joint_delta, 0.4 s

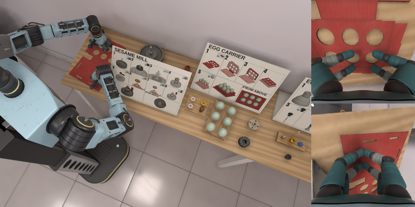R joints 26 11 -66 86 44 -68 -40, 349 90 24, -6 42 -91, -13 90 42, 0, tips 19 -5 131, 19 8 131, -19 7 130, -19 -6 130. L joints 45 28 -59 64 52 -78 -53, 528 220 26, 0 -1 -100, -14 99 0, 33, tips 19 25 110, 19 -24 110, -19 -24 110, -19 24 110. Torso joints 861. Base. Camera 116 -529 1235, 26 20 -95, 62 -78 0

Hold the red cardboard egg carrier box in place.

R500499499493502504494500t500503499i500496498m500496499r500504499 L480504497504494519503501t500500500i500500500m500500500r500500500 B500500500
